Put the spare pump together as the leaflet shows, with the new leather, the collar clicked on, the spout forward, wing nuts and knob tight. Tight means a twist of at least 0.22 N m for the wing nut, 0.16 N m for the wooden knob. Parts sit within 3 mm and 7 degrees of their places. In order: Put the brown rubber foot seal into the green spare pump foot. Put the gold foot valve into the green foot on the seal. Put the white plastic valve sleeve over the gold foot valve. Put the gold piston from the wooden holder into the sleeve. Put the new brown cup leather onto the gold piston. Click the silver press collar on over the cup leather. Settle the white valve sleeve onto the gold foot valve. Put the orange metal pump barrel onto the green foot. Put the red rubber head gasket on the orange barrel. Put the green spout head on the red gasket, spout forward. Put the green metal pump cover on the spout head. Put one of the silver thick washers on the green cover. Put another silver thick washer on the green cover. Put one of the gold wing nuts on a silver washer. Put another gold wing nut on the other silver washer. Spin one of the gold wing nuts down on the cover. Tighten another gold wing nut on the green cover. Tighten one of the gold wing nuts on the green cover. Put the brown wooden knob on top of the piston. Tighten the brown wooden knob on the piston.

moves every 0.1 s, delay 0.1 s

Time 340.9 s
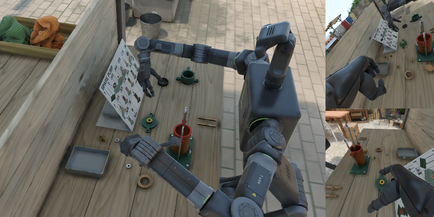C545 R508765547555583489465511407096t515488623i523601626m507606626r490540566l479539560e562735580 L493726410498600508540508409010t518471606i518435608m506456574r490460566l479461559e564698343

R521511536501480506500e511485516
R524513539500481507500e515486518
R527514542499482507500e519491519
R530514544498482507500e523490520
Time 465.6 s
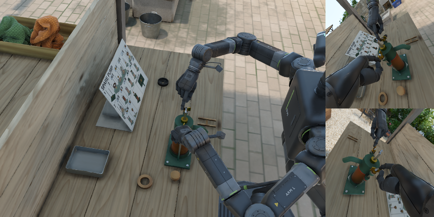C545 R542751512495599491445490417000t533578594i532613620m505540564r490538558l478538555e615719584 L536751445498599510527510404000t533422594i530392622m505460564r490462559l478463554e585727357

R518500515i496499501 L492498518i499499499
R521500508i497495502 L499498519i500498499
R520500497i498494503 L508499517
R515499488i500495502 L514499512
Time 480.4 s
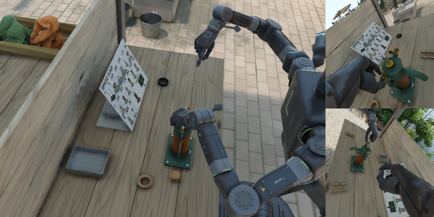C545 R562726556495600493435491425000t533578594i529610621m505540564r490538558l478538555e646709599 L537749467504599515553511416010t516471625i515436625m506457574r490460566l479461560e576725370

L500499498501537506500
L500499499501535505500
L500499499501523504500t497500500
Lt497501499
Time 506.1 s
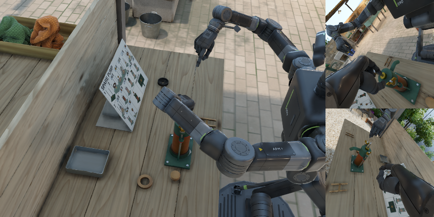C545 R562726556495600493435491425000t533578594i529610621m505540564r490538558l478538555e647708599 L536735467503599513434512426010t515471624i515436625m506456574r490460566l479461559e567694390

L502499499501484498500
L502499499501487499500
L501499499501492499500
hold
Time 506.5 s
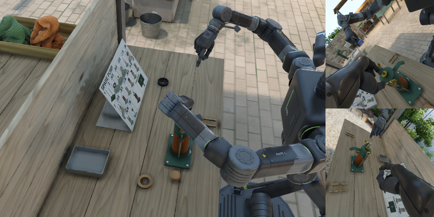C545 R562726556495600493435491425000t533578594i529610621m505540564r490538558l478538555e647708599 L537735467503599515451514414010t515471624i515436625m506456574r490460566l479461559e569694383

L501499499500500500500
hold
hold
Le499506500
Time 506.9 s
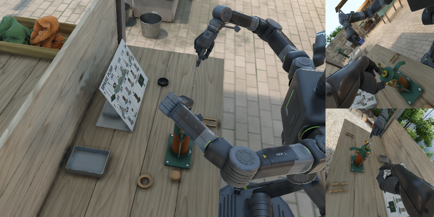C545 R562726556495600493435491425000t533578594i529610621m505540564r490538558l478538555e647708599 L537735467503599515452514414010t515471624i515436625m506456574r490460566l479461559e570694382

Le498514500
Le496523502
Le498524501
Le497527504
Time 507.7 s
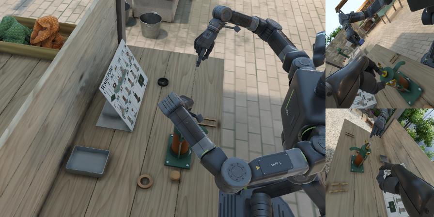C545 R562726556495600493435491425000t533578594i529610621m505540564r490538558l478538555e647708599 L537735467503599515452514414010t515471624i515436625m506456574r490460566l479461559e568710384

Le499524512
hold
hold
hold
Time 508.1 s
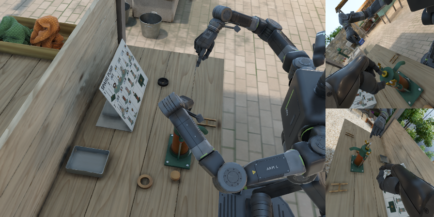C545 R562726556495600493435491425000t533578594i529610621m505540564r490538558l478538555e647708599 L537735467503599515452514414010t515471624i515436625m506456574r490460566l479461559e568719387

hold
L501499498500496500500
L500498498499491500500
L500497498498486500500
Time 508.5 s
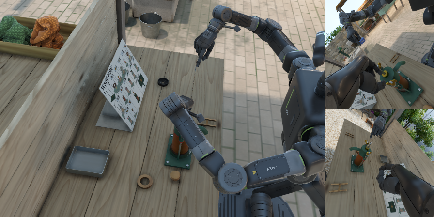C545 R562726556495600493435491425000t533578594i529610621m505540564r490538558l478538555e647708599 L536735467502599514457514411010t515471624i515436625m506456574r490460566l479461559e568718386

L501496498498484499500
L501496498499481499500
L501497499499481499500
L501497498499481499500
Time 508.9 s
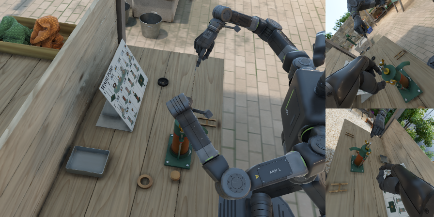C545 R562726556495600493435491425000t533578594i529610621m505540564r490538558l478538555e647708599 L536734467501599512477512403010t515471624i515436625m506456574r490460566l479461559e569718382

L502497498498480499500
L502497498498480499500
L502497498499480498500
L502497498499480498500
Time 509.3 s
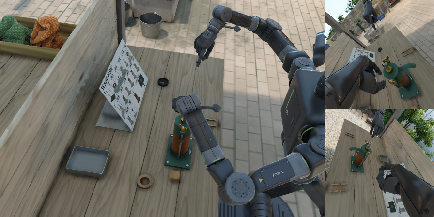C545 R562726556495600493435491425000t533578594i529610621m505540564r490538558l478538555e647708599 L537733466499600509504509401010t515471624i515436625m506456574r490460566l479461559e571717377

L502498498499480498500
L502498499499480498500
L502498499499480498500
L503499499499480498500
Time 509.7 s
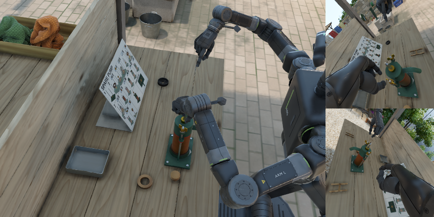C545 R562726556495600493435491425000t533578594i529610621m505540564r490538558l478538555e646708599 L537733466500600508533507406010t515471624i515436625m506456574r490460566l479461559e572715373

L503500499499480498500
L502500499500479498500
L502499499500479498500
L502499499500480498500
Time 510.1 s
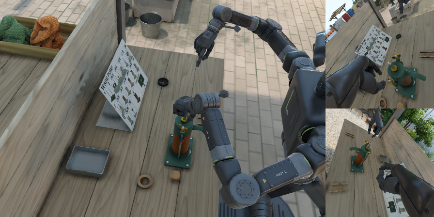C545 R562726556495600493435491425000t533578594i529610621m505540564r490538558l478538555e646708599 L538733467501600507561505421010t515471624i515436625m506456574r490460566l479461559e572713373

L502499499500480498500
L502500499500480497500
L502501499500480497500
L502501499500480497500
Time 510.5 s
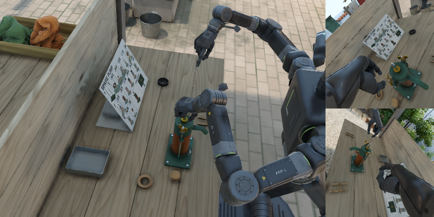C545 R562726556495600493435491425000t533578594i529610621m505540564r490538558l478538555e646708599 L538733467503600508579503439010t515471624i515436625m506456574r490460566l479461559e572712374

L501500500500480498500e496492509
L500500500500480498500
L500501499500480498500
L500502499501480497500
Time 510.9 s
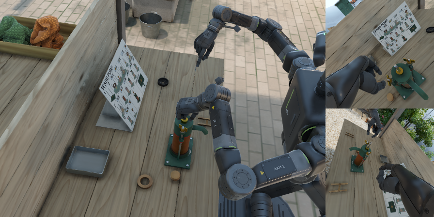C545 R562726556495600493435491425000t533578594i529610621m505540564r490538558l478538555e646708599 L538734467504600509593500463010t515471624i515436625m506456574r490460566l479461559e570709378

L500501499501480497500
L500501499501480498500
L500501499501480498500
L499501499502480498500
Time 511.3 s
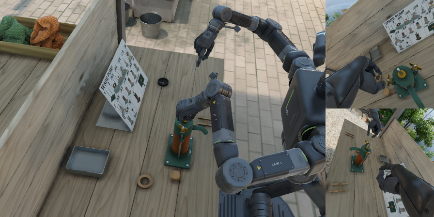C545 R562726556495600493435491425000t533578594i529610621m505540564r490538558l478538555e646708599 L538735468504599512600497491010t515471624i515436625m506456574r490460566l479461559e568708383

L499501499502481498500e496497514
L499500499502482498500e497491512
L499501499501483499500e498485509
L499504499501488499500
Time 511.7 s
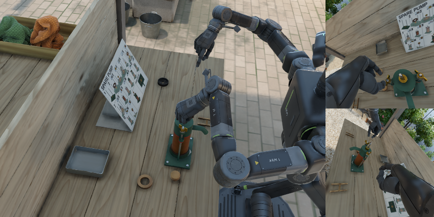C545 R562726556495600493435491425000t533578594i529610621m505540564r490538558l478538555e646709599 L537735468504599516598494518010t515471624i515436625m506456574r490460566l479461559e567707388

L500511498500494500500
L500509498500497500500
hold
hold
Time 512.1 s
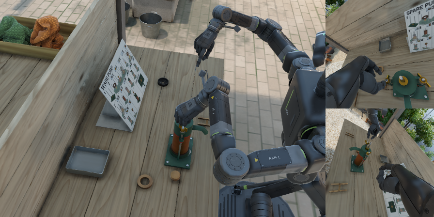C545 R562726556495600493435491425000t533578594i529610621m505540564r490538558l478538555e646708599 L536739468502599516596493527010t515471624i515436625m506456574r490460566l479461559e566706389

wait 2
L502505499501503500500
L502512499501505501500
L501517498500504501500
L501517498500503500500
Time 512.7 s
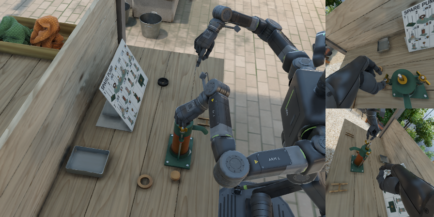C545 R562726556495600493435491425000t533578594i529610621m505540564r490538558l478538555e646708599 L537742468502599516597494523010t515471624i515436625m506456574r490460566l479461559e567708388

L501515499
L501513499
L501507499
hold
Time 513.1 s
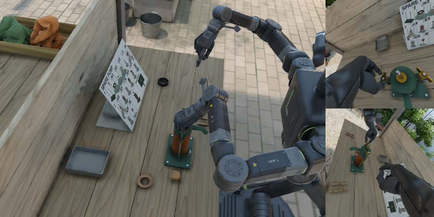C545 R562726556495600493435491425000t533578594i529610621m505540564r490538558l478538555e646708599 L537748468503599516598493521010t515471624i515436625m506456574r490460566l479461559e567711387

hold
L501499499500512502500e503498489
L501500499501525504500
L501499498501531505500
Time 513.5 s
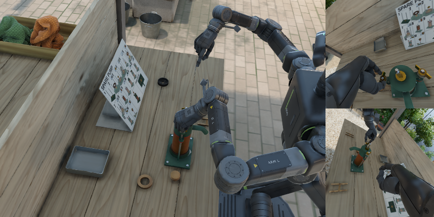C545 R562726557495600493435491425000t533578594i529610621m505540564r490538558l478538555e646708599 L537749468503599516599495510010t515471624i515436625m506456574r490460566l479461559e567712386

L501499498501531505500
L500499499502532505500
L500499499502532505500e510503477
L501499499502532505500
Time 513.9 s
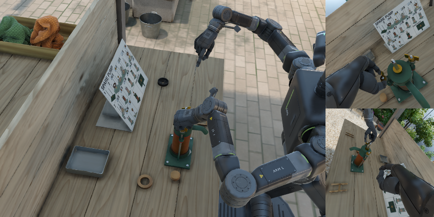C545 R562726556495600493435491425000t533578594i529610621m505540564r490538558l478538555e646708599 L537749468504599516594502466012t519472624i515435625m506456574r490460566l479461559e571713375

L501499500502532505500t493498500
L502499501502533505500
L503499502502532505500t485499501i501503500
L504498503502522504500t481500501
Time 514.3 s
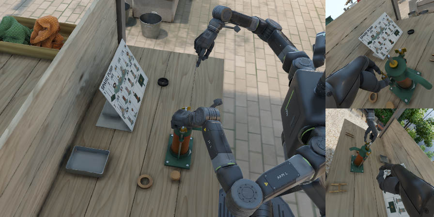C545 R562726556495600493435491425000t533578594i529610621m505540564r490538558l478538555e646708599 L536749466504599515572508431010t532470624i515433626m506456574r490460566l479461559e575715368

Lt473501500i501504499
Lt469501500i501504499
Lt466502499
L506498505501505500500t463501498i501505499
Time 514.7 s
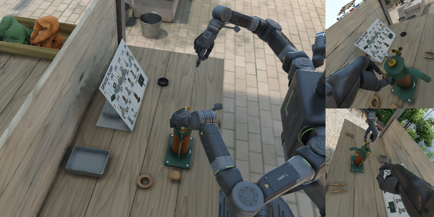C545 R562726556495600493435492425000t533578594i529610621m505540564r490538558l478538555e646708599 L536749466503599515565510424010t535469624i514434626m506456574r490460566l479461559e576715367

Lt461501498
Lt461501497i501506498
L506498506501500499500t480495496i501506498
L507498506500488497500t510499501
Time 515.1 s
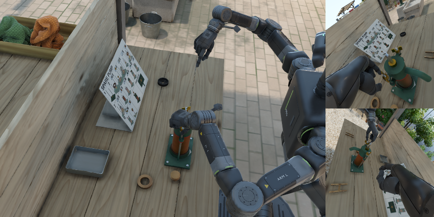C545 R561726556495600493435492425000t533578594i529610621m505540564r490538558l478538555e647708599 L535749466503599515565510424010t498471621i515436625m506456574r490460566l479461559e576715367

L508498505500479496500t516500503i501504499e496494507
L507498505500475496500t514500502
L505494504500480497500
L504488503500489498500
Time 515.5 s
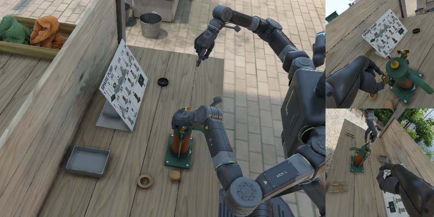C545 R562726556495600493435491425000t533578594i529610621m505540564r490538558l478538555e647708599 L536749467503599515585506447010t511471624i515436625m506456574r490460566l479461559e574713370

L503480503t505499501
L503473503t507499501i501503500
L502472501i500499501
L500474499t501500500i499497501
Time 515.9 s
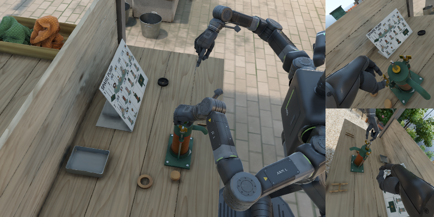C545 R562726557495600493435491425000t533578594i529610621m505540564r490538558l478538555e647708599 L537740468503599516586505449008t517470625i516439625m506456574r490460566l479461559e573709371

L500481498t499500500
L500491498i499498500
Lt499500500
hold
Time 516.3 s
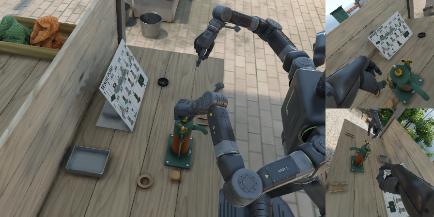C545 R562726556495600493435491425000t533578594i529610621m505540564r490538558l478538555e647708599 L537735468503599516586505450009t516471625i515437625m506456574r490460566l479461559e573707372

hold
R497500488500499500500 L501497490500504501500
R491501476500497500500 L501495479499508501500
R486503463500496500500 L501493464499512502500
R484504455500497500500 L500492454498514502500e523498463
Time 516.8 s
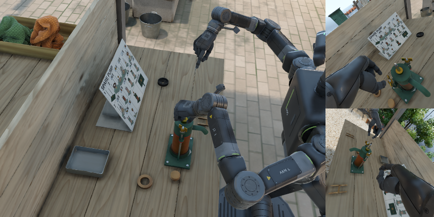C545 R560727552495600493436491424000t533578594i529610621m505540564r490538558l478538555e643708598 L537734464503599515583506445009t516471625i515437625m506456574r490460566l479461559e574707368

R482505451499497501500 L500491447498515503500
R481505449499496501500 L500490445498514503500
R480507449499496501500 L501490445498514502500
R479509450500496500500 L502489445498514502500
